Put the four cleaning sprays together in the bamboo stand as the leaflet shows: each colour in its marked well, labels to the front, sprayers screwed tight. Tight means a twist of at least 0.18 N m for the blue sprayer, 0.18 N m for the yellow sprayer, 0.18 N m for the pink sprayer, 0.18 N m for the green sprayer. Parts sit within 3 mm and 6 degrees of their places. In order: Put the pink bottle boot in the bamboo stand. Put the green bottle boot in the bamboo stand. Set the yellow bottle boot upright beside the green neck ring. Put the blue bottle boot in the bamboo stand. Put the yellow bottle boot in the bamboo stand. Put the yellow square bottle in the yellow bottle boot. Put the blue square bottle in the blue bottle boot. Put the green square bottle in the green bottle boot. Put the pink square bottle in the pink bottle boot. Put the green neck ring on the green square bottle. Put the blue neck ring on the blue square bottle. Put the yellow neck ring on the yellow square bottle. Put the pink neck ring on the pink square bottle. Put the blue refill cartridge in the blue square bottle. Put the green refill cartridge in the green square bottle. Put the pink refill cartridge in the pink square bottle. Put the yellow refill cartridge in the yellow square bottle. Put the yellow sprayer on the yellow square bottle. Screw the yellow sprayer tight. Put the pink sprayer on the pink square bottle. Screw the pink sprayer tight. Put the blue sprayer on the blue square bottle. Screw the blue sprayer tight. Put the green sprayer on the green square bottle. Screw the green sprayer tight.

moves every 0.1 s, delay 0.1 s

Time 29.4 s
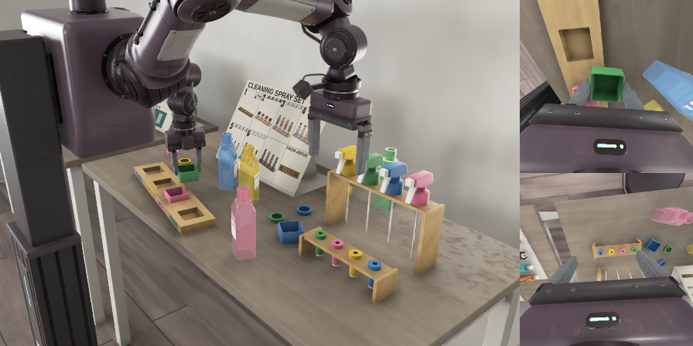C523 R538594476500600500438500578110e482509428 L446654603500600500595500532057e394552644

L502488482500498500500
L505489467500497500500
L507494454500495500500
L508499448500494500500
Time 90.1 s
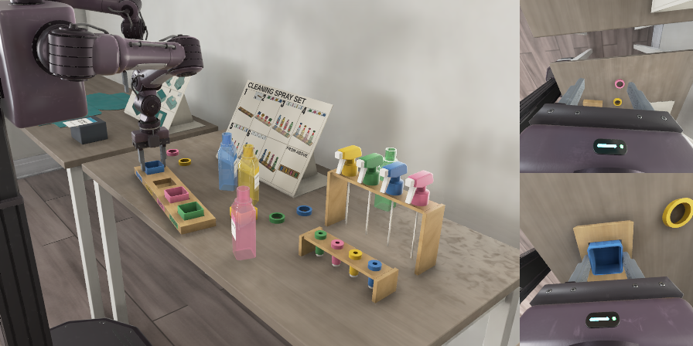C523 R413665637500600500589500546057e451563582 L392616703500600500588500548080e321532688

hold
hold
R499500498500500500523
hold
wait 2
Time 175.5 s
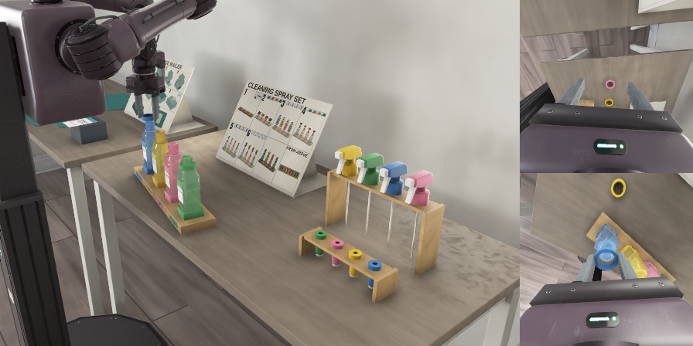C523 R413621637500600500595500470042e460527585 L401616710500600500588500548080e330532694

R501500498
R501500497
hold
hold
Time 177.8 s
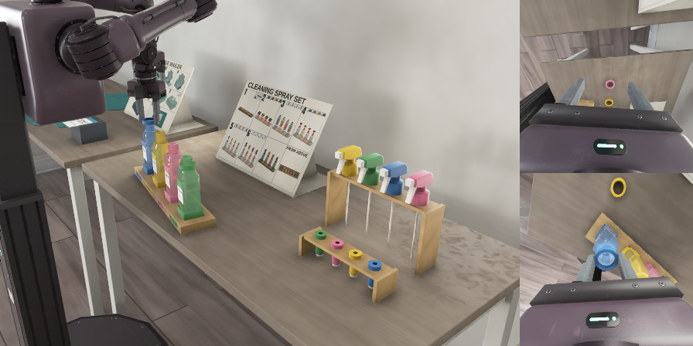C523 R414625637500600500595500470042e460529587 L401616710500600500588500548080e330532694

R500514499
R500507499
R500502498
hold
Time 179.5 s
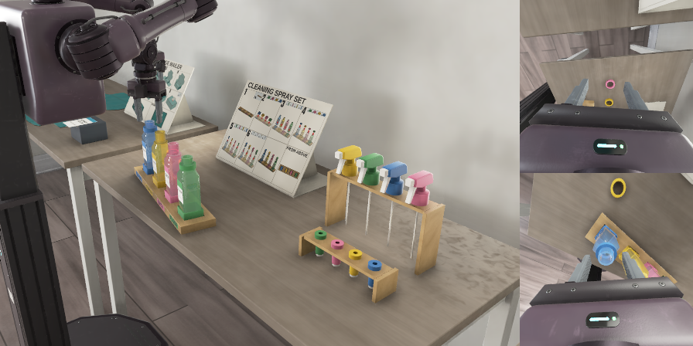C523 R414623637500600500595500470058e461528585 L401616710500600500588500548066e330532694

R533483476e517482467
R540492472e523492462
R542498470
R542500470
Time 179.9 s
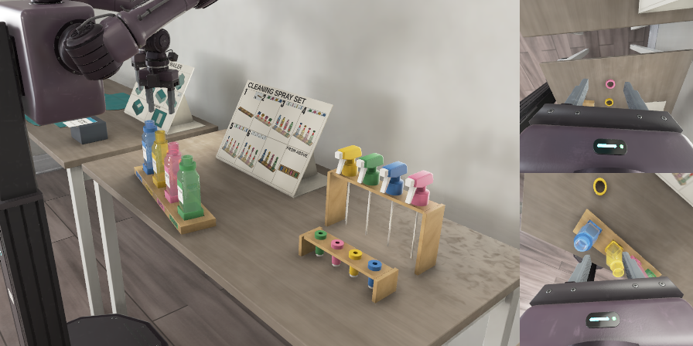C523 R428614628500600500595500470058e468519570 L401616710500600500588500548066e330532694

R541500471
R541500471
R542500470e511501460
R542501470e508501461
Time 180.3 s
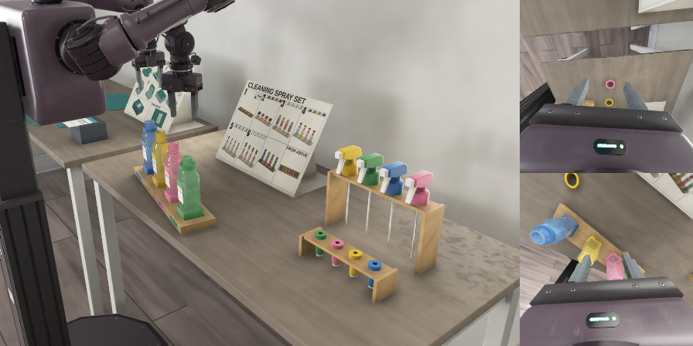C523 R449615614500600500595500470058e477519547 L401616710500600500588500548066e330532694

R542501470500500500500e506505462
R542500470e503505464
R542500470
R542500471
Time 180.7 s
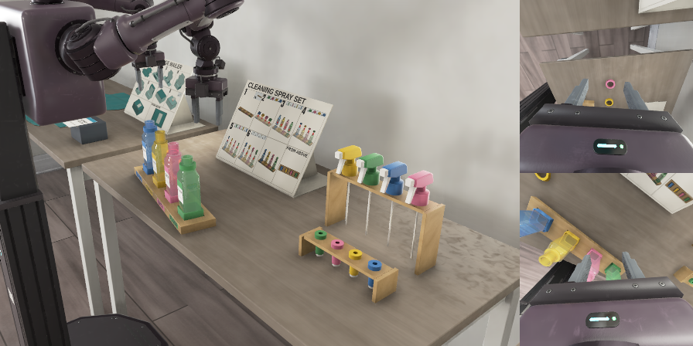C523 R468615601499600500595501470058e479521529 L401616710500600500588500548066e330532694

R542500471
R542500470
R541500470e497504479
R541501471e498507482
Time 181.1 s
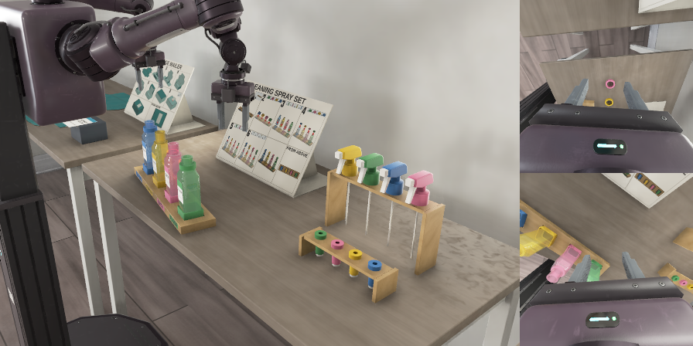C523 R488615588499600500595501470058e478525516 L401616709500600500588500548066e330532694

R541500471
R537501473
R531500479
R520499486
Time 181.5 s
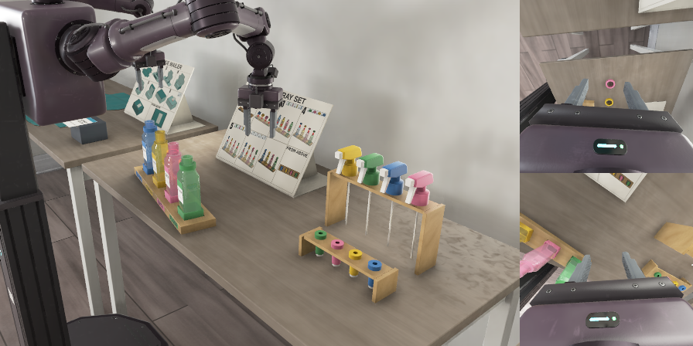C523 R503616577499600500595501470058e478528510 L401616709500600500588500548066e330532694

R508499493
hold
R498499500
hold
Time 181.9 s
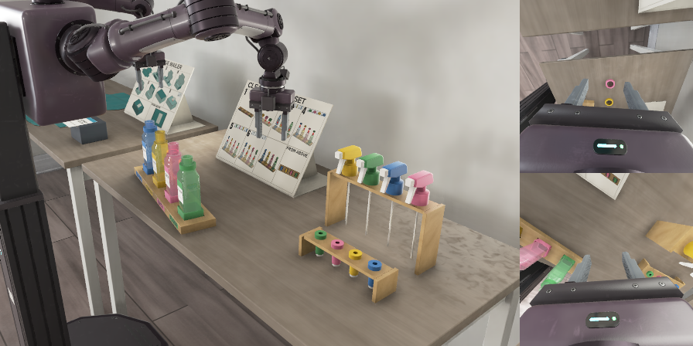C523 R509616574499600500595501470058e477528509 L401616709500600500588500548066e330532694

hold
hold
R498500501
hold
R499499500
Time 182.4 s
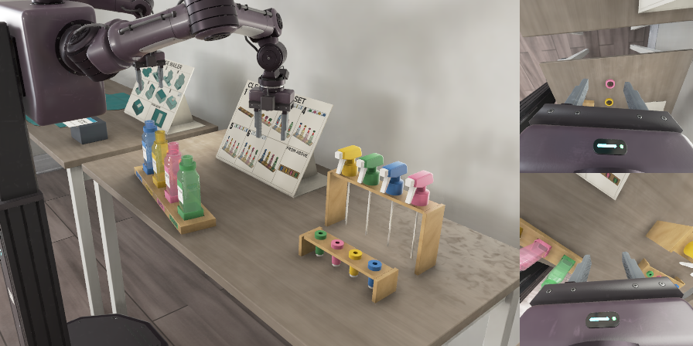C523 R509616574500600500595500470058e477528509 L401616709500600500588500548066e330532694

hold
hold
hold
B498493500
B494480500
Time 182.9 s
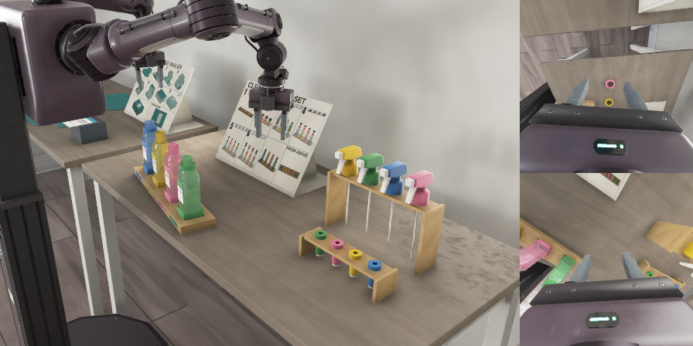C523 R509616574500600500595500470058e477528509 L401616709500600500588500548066e330532694

B490467501
B487457500
B485449500
B485446500
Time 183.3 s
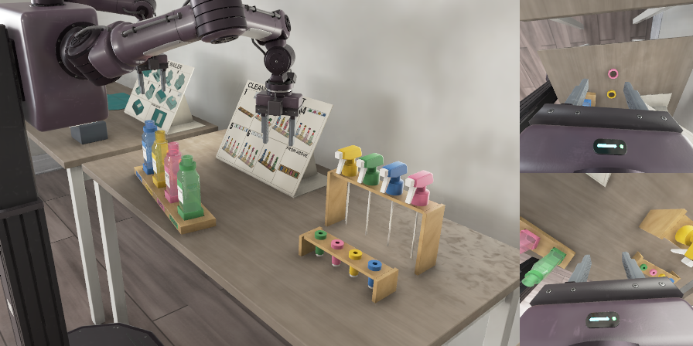C523 R515616559500600500595500470058e482528496 L407616694500600500588500548066e335532681

B485447500
B486453500
B489461501
B492472500
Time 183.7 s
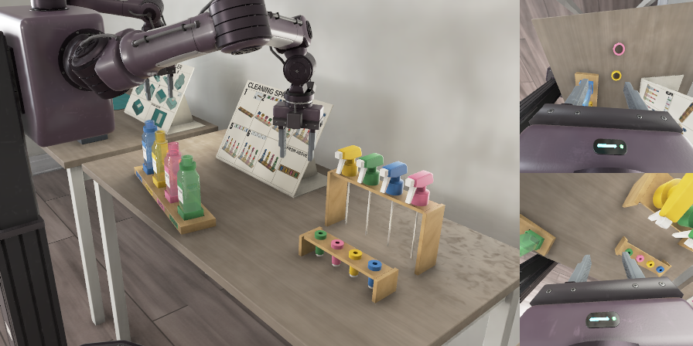C523 R525616535499600500595501470058e494528471 L417615670500600500588500548066e346532655

B495485500
hold
hold
hold
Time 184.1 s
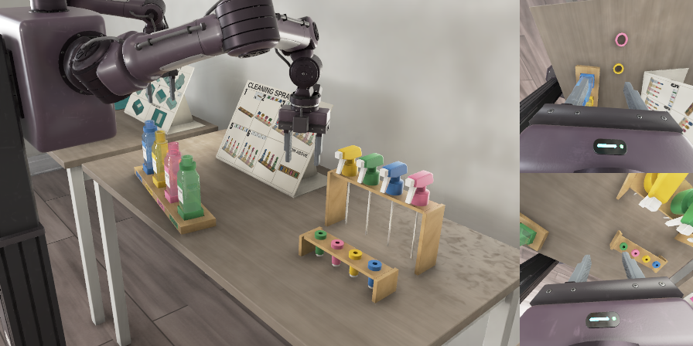C523 R526616532500600500596500470058e495528467 L418616667500600500588500548066e347532651

hold
hold
hold
hold
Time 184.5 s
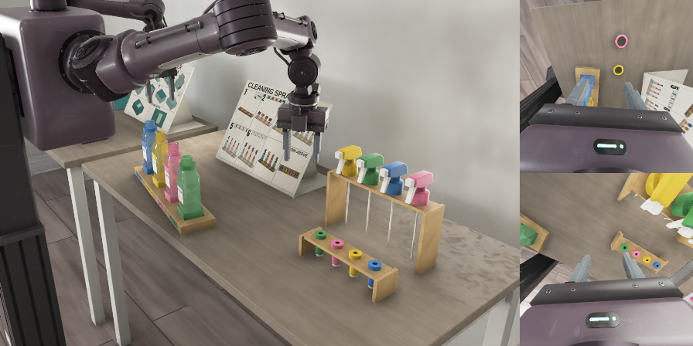C523 R526616532500600500595500470058e495528467 L418616667500600500588500548066e347532651

L499500500
hold
hold
L504513499
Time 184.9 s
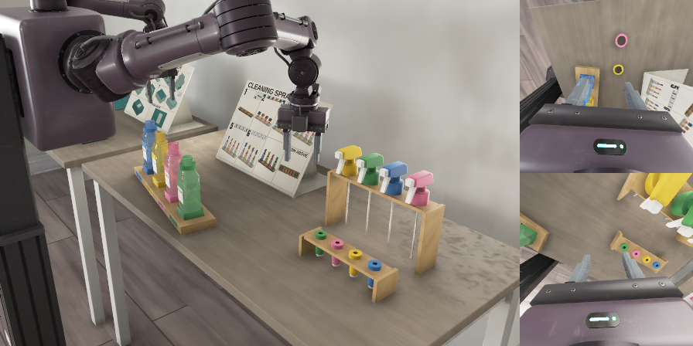C523 R526616532500600500596500470058e495528467 L418616667500600500588500548066e347532651

L509529498
L513541498
L516547499
L517549498500501499500
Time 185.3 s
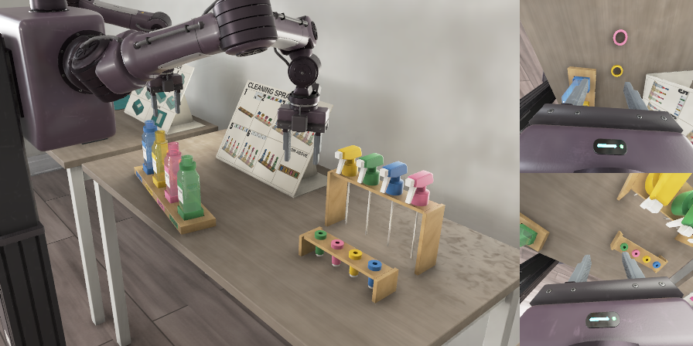C523 R526616532500600500596500470058e495528467 L424633667500600500588501548066e356537653

L517550498
L516550498
L515548498
L513540498
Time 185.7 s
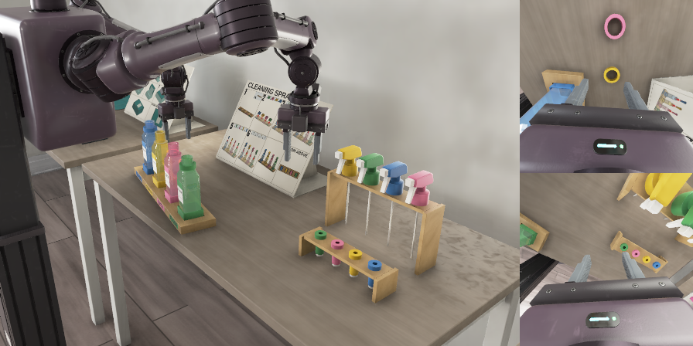C523 R526616532500600500596500470058e495528467 L432656666500600499588500547066e368547654

L510529499
L506517499
L503508499
L500502500
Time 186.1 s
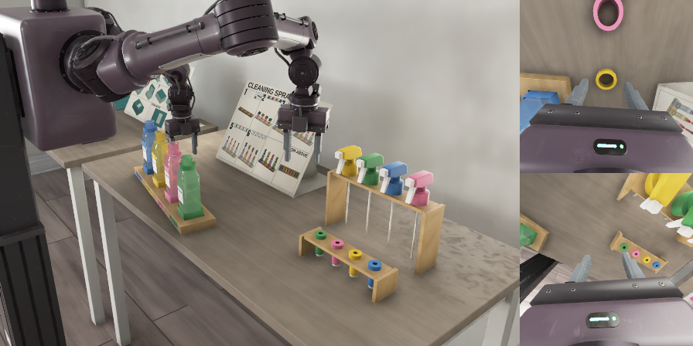C523 R526616532500600500596500470058e495528467 L435665666500600500588500547066e374552653

L499500500500501500500
hold
hold
hold
hold
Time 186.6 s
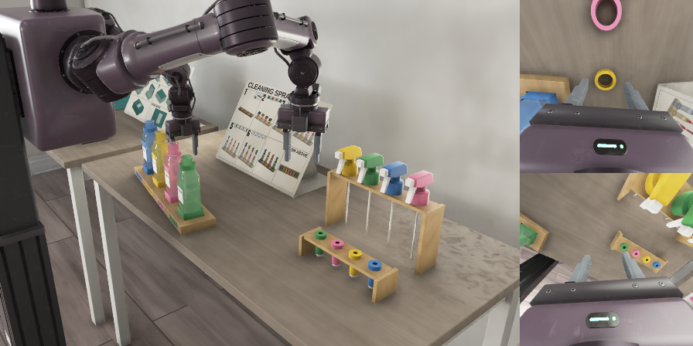C523 R526616532500600500596500470058e495528467 L435665666500600500589500547066e374553653

hold
hold
L498499500
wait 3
L498505499500499500500
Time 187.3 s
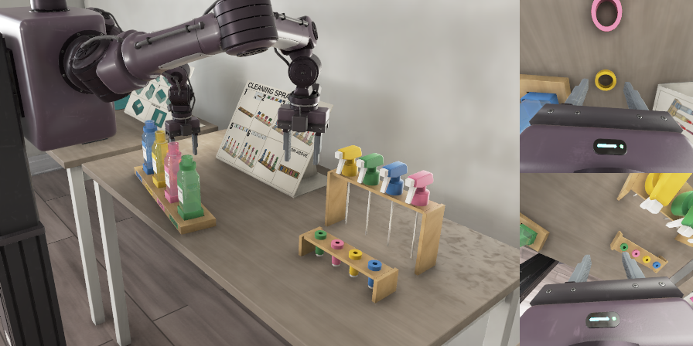C523 R526616532500600500596500470058e495528467 L435665666500600500588500547066e374553653

L498511499
L498512499
L499509499501500500500
L499507499
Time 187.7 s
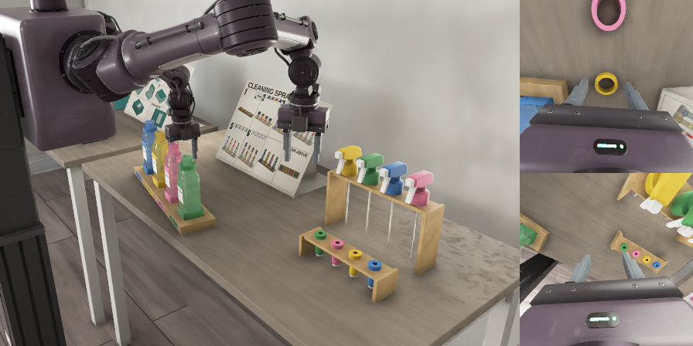C523 R526616532500600500596500470058e495528467 L434669666500600500588500547066e375555653

L499504499
L499502500
L499500500
hold
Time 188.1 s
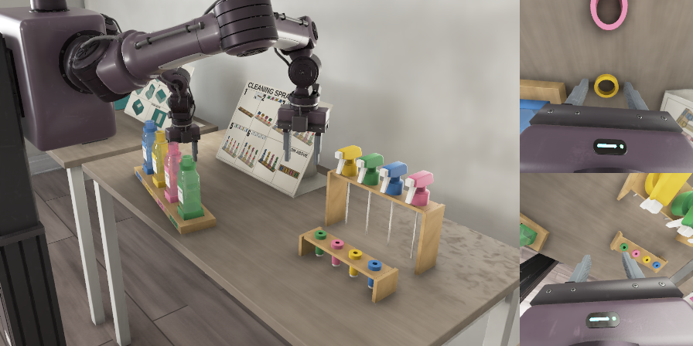C523 R526616532500600500596500470058e495528467 L434671666500600500588500547066e376556652

hold
L499499499500500500470
hold
hold
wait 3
